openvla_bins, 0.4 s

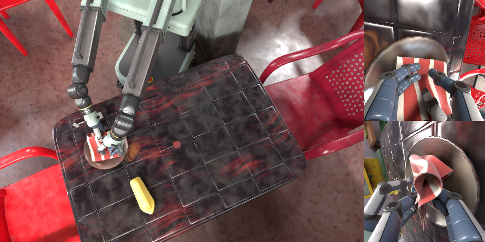R -348 89 1136, 30 86 42, -28 -34 90, 2, tips 0 -10 147, 12 8 148, -12 9 148. L -327 137 1124, -46 54 70, -78 13 -61, 15, tips 0 16 145, 12 -16 147, -12 -15 146. Camera 1860, 0 -34 -94

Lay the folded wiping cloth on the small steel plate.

130 129 122 128 128 128 34 128 112 131 128 143 129 128 142 130 128 128 128 128 128 128 36 128 128 128 128 128 128 128 128 129
